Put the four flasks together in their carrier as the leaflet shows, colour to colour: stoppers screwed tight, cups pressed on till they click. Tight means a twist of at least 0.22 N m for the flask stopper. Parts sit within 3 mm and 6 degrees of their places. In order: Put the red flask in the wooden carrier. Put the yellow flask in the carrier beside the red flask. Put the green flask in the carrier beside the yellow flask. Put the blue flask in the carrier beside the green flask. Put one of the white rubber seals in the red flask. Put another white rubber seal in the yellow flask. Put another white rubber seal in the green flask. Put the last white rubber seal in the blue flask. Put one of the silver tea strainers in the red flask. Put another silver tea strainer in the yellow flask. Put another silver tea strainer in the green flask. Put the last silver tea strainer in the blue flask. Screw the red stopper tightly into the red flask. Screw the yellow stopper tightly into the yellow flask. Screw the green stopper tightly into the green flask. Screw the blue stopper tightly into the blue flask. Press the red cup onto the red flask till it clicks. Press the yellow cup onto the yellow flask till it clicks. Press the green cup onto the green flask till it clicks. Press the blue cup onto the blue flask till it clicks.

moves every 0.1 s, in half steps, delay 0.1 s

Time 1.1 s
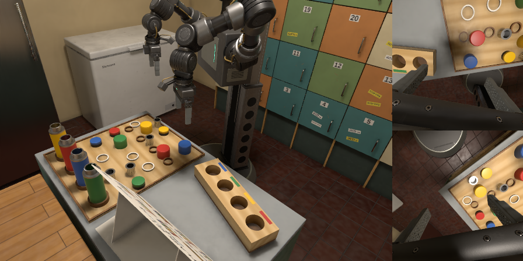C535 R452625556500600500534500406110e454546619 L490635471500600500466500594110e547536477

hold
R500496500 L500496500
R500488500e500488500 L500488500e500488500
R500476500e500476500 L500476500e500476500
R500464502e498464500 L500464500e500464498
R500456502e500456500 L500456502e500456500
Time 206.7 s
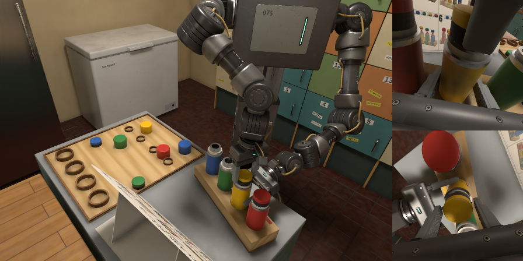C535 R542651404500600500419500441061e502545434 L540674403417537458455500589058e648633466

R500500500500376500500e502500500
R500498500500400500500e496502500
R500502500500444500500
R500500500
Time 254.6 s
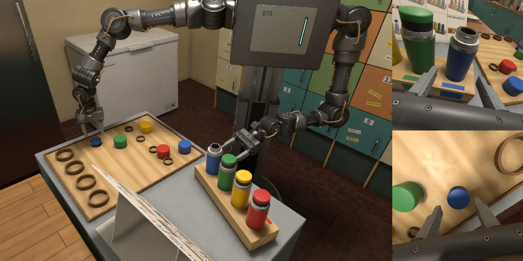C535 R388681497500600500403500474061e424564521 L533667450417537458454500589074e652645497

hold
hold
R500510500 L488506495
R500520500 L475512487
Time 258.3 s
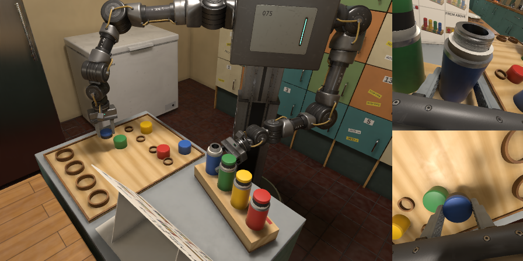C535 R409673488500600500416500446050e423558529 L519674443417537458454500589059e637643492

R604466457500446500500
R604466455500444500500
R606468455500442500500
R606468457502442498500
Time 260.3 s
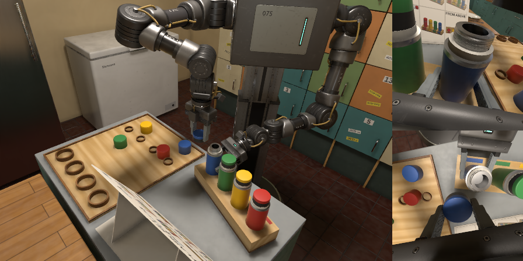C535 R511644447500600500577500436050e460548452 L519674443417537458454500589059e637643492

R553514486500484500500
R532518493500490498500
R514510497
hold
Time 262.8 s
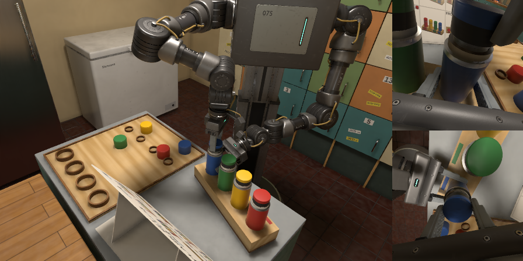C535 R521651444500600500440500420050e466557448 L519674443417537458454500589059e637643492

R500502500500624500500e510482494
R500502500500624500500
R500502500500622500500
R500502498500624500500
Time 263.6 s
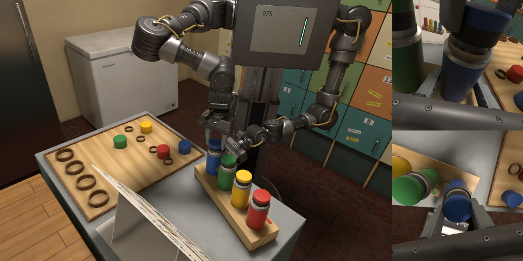C535 R521651444500600500425500566050e467556448 L519674443417538458454500589059e637643492

R500502498500624500500e504496498
R500502498500622500500e510482494
R500502500500622500500
R500502500500624500500
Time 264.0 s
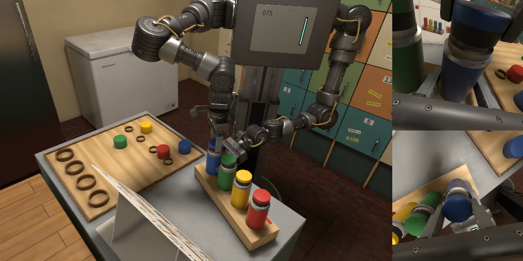C535 R521651444500600500498500600050e467555447 L519674443418538458454500589059e637644492

R500502498500624500500
R500502498500622500500e500504500
R500502500500624500500
R500502500500616500500
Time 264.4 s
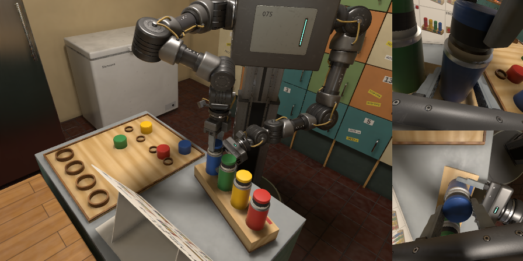C535 R521651444500600500572500569050e467556447 L519674443418538458454500589059e637644492

R500502498500578500500
R500502498500534500500
hold
hold
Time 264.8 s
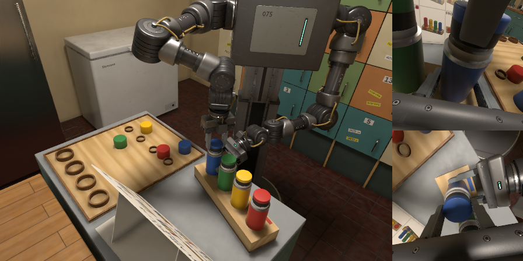C535 R521651444500600500595500531050e467557448 L519674443417538458454500589059e637644491

hold
R500502500500500500514
R500502500500500500511
hold
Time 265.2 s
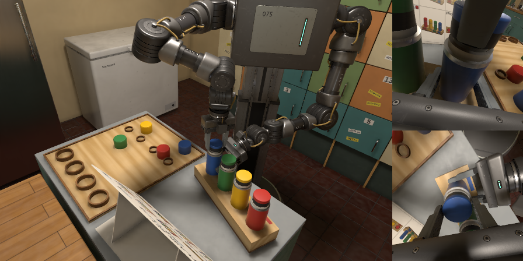C535 R521651444500600500595500530061e467557448 L519674443417538458454500589059e637644492

hold
R500498500498474500500
R500498500498430500500
R500500500500394500500e502490498
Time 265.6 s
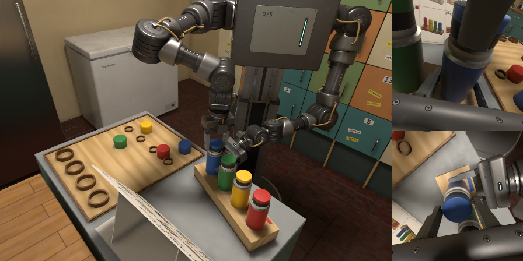C535 R521651444500600500588500548061e467557448 L519674443417537458454500589059e637644492

R500500500500382500500
R500500500500380500500
R500500500500378500500
R500500500500378500500e504490498
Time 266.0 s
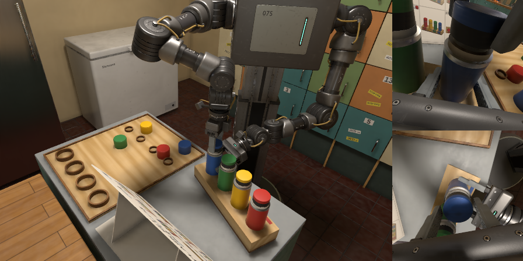C535 R521651444500600500526500596061e467556448 L519674443417538458454500589059e637643492

R500500500500378500500
R500498500500378500500
R500500500500378500500
R500498500500378500500e508486496
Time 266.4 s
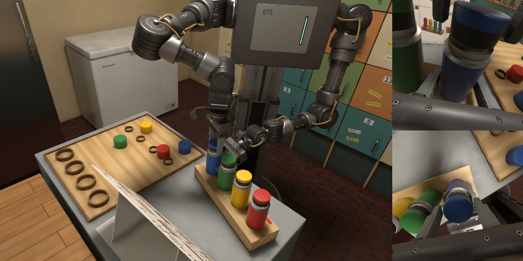C535 R521651444500600500448500585061e467555447 L519674443417537458454500589059e637642492

R500500500500378500500
R500498500500378500500
R502498500500378500500
R500500502500378500500e504490496
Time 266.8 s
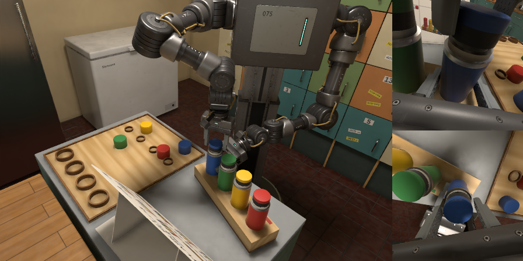C535 R521651443500600500402500519061e468553447 L519674443417537458454500589059e637643492

R500500502500378500500
R500500500500378500500
R500500500500378500500
R500500500500378500500e502492498
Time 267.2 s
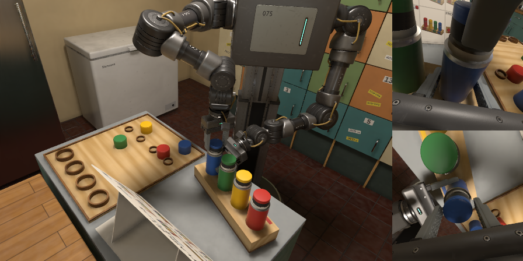C535 R521651444500600500419500442061e469551446 L519674443417537458454500589059e637643492

R500500500500378500500
R500500500500378500500
R500500500500378500500e504490498
R500498500500402500500
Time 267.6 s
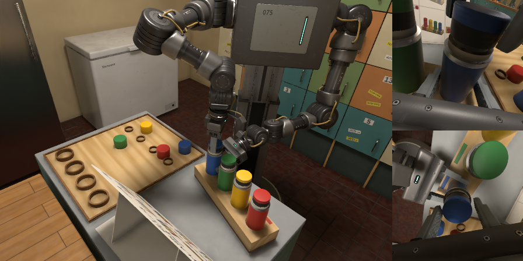C535 R521651444500600500488500401061e470550446 L519674443417538458454500589059e637643492

R500498500500446500500
hold
hold
R500500500500502500460
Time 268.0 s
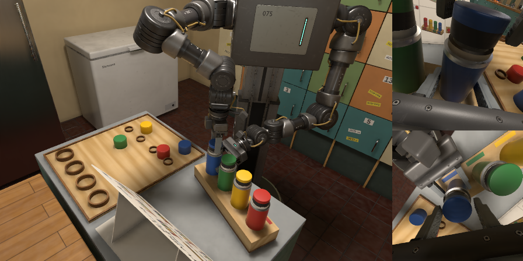C535 R521651444500600500512500401061e470549445 L519674443417538458454500589059e637643492

R500500500500502500460
R502500500500500500460
R502500500500500500460
R500500500500500500490
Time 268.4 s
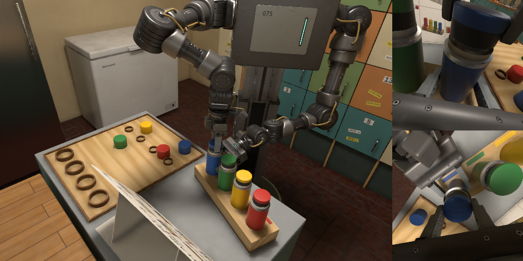C535 R521651444499600500511500401050e470549445 L519674443417537458454500589059e637643492

R500500500500500500490
R500500500500524500490
R500500500500570500500
R500500500500606500500e496506502 Le500498500
R500502500500622498500
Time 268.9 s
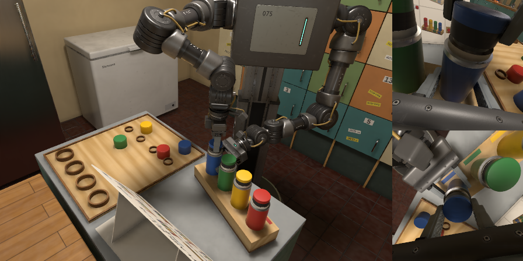C535 R521651444500600500483500401050e470550446 L519674443417537458454500589059e637643492

R500502500500624500500
R500502500500622500500e496508500
R502502498500622500500
R500502498500622500500
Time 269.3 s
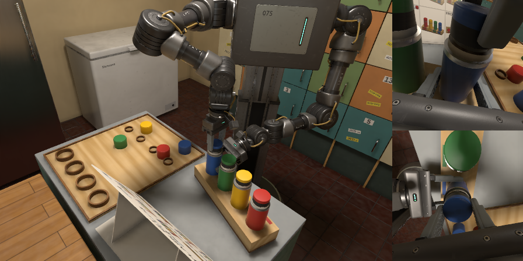C535 R521651444500600500416500446050e469551446 L519674443417538458454500589059e637643492

R500502500500624500500e494508502
R500502500498624500500
R500502500498624500500
R500502498500622500500e494508502
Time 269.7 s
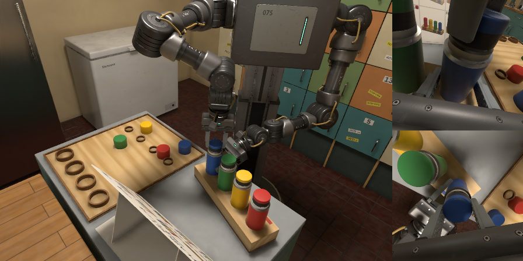C535 R521651444500600500403500525050e468553447 L519674443417537458454500589059e637643492

R500502498500624500500
R500502498500624500500
R500502500498624500500e496508502
R500502500498624500500
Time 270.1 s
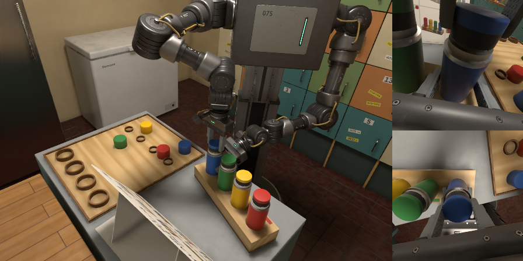C535 R521651444500600500453500588050e468555447 L519674443417538458454500589059e637643492

R500502500498622500500
R500502498500624500500
R500502498500622500500e496508502
R500502498500624500500
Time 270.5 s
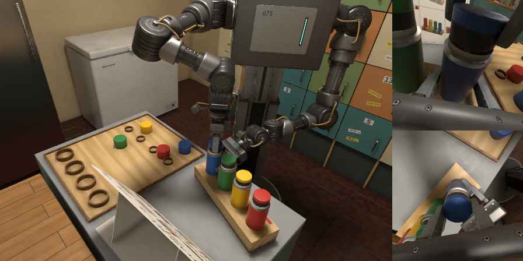C535 R521651444500600500533500594050e467556448 L519674443417537458454500589059e637643492

R500502500498624500500
R500502500500624500500e500508502
R500502500500598500500
R500502500500554500500
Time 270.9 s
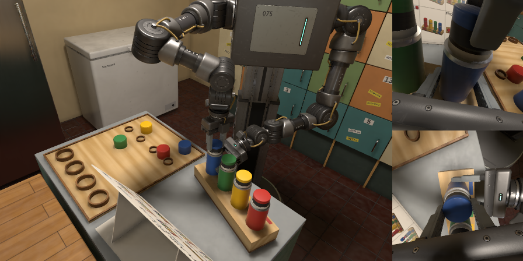C535 R521651444500600500592500540050e467558448 L519674443417537458454500589059e637643492

hold
hold
hold
R500500500500500500514
R500500500500498500511
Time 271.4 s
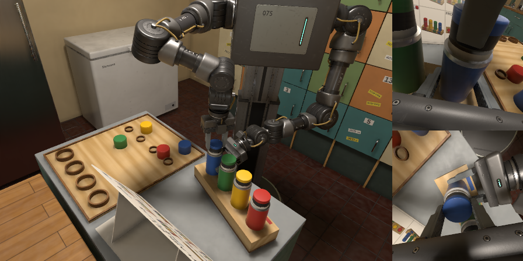C535 R521651444500600500597500526050e466558448 L519674443417537458455500589059e637643492

hold
hold
hold
R500500500
R500500500500476500500
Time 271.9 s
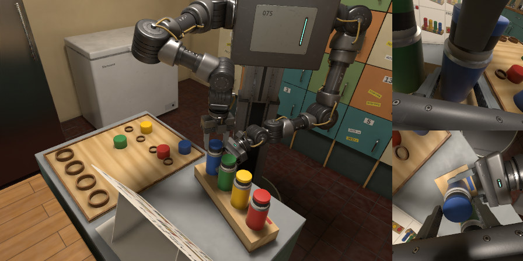C535 R521652444500600500596500527061e466558448 L519674443417537458454500589059e637643492

R500500500500432500500
R500500500500396500500e508488496
R500500500500378500500
R502500500500376500500
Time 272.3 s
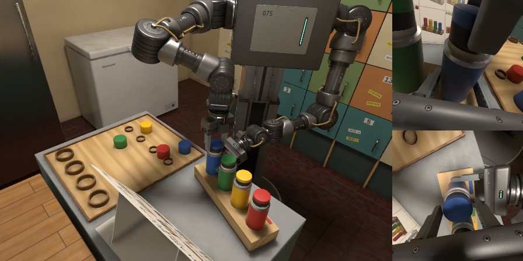C535 R521652444500600500574500568061e467556448 L519674443417537458454500589059e637643492

R500500500500376500500
R500500500498378500500
R500500500498376500500e502492498
R500500502500376500500
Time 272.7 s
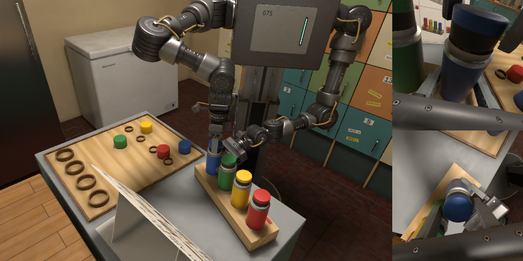C535 R521652444500600500500500600061e467556447 L519674443417537458454500589059e637643492

R500498500500378500500
R500498500500378500500e504488496 Le500498500
R500500500500376500500
R500500500500376500500
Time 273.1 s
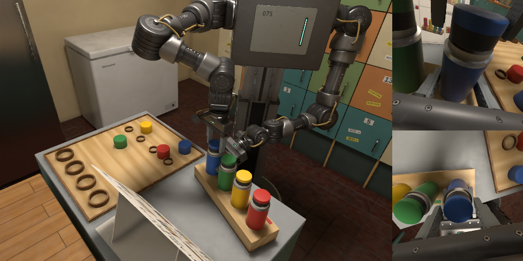C535 R521652444500600500426500567061e468553447 L519674443417537458454500589059e637643492

R500500500500376500500
R500500500500376500500e504488496
R500500500500376500500
R502498500500378500500
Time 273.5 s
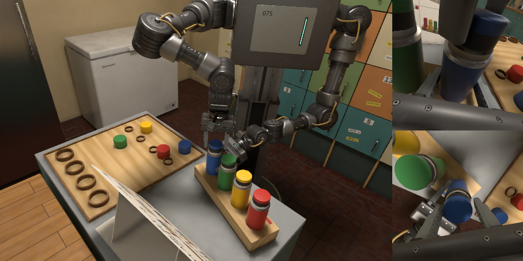C535 R521652444500600500400500491061e469552446 L519674443417537458454500589059e637644492

R502500502500378500500
R500500502500378500500e506492496
R498500500500376500500
R500498498500376500500
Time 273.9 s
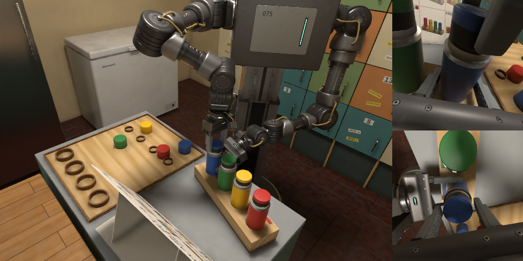C535 R521652444500600500439500421061e470551446 L519674443417537458454500589059e637643492

R500500500500378500500e504492498
R500500500500402500500
R500500500500446500500
hold
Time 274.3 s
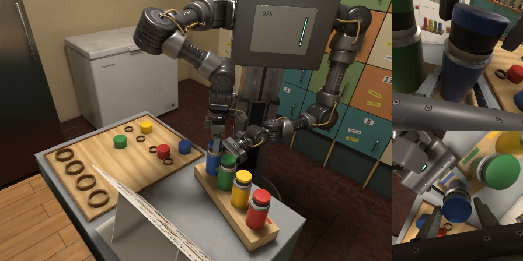C535 R521652444500600500508500400061e470549445 L519674443417537458454500589059e637644492

hold
R500500502500500500460
R500500502500500500460
R500500500500500500460
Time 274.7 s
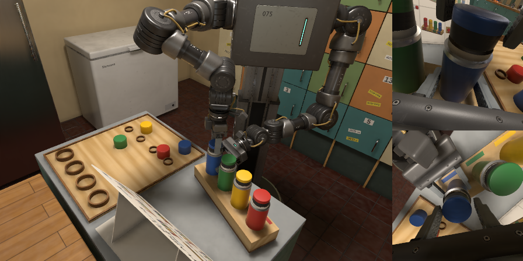C535 R521652444500600500510500401059e470549445 L519674443417537458454500589059e637644492

R500500500500500500460
R500500498500500500490
R500500500500500500490
R500500500500526500490
R500500500500570500500
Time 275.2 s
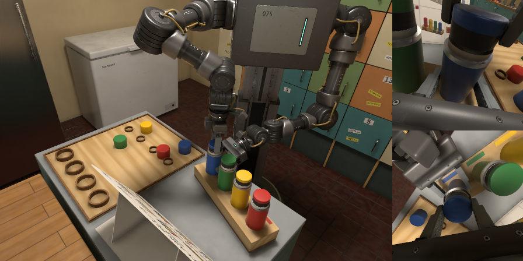C535 R521652444500600500510500400050e470550446 L519674443417538458454500589059e637644492

R500500500500606500500e498504502 Le500498500
R500500500500620500500
R500500500500622500500
R500500500500624500500
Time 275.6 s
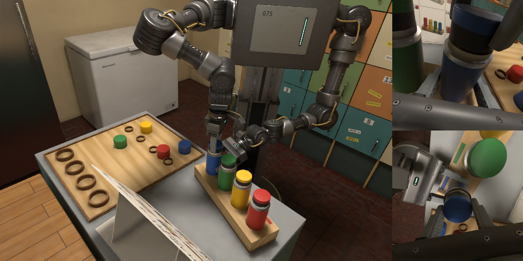C535 R521652444500600500445500417050e469551446 L519674443417537458455500589059e637643491

R500500500500624500500e496504500
R500500500500624500500
R502500500498624500500
R502500500498622500500
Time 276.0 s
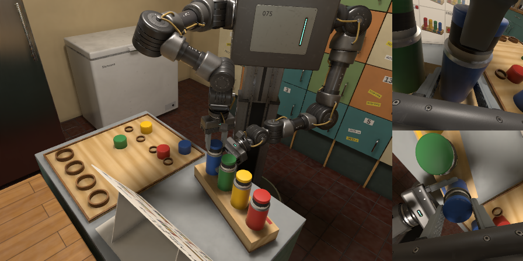C535 R521652444500600500401500485050e469553446 L519674443417538458455500589059e637643491

R500500500500622500500e500508502
R500500498500624500500
R500500498500624500500
R500500500498624500500
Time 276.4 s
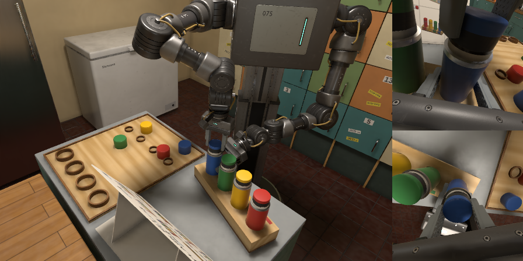C535 R521652444500600500422500562050e468554447 L519674443417537458454500589059e637643491

R500500500498624500500e496506502
R500500500500624500500
R500500498500624500500
R502500500500624500500e502504500
